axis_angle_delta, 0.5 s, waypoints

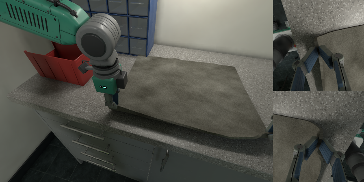R 380 -291 209, 3 1 -100, -100 -1 -3, 4. L 377 157 209, 4 0 -100, 100 1 4, 5. Base. Head 14 44. Camera 122 19 538, 69 17 -70, 24 -97 0

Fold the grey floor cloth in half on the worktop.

right position: 0.3 -0.1 0.7; rotation: -0.99 -0.13 0.00 0.5; gripper: 0.0
left position: 0.2 0.0 0.6; rotation: 0.85 0.53 0.01 0.1; gripper: 0.0
base: 0.0 0.0 0.0
head: -0.1 0.2
